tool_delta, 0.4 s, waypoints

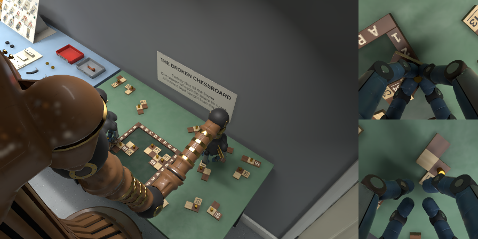R 179 1128 718, -1 100 0, -86 -1 50, 26, tips 0 -22 179, 23 0 179, 0 23 179, -23 0 179. L -313 1128 812, -1 100 0, -92 0 39, 7, tips 0 13 178, 13 0 178, 0 -14 178, -13 0 178. Base. Camera 1202, 2 77 64, 100 -3 0

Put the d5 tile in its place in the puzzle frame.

R464388505501499507499i500500500m500499499r500500500 L513446501501500551493t500490494i483500490m500517490r517500490 B500500500
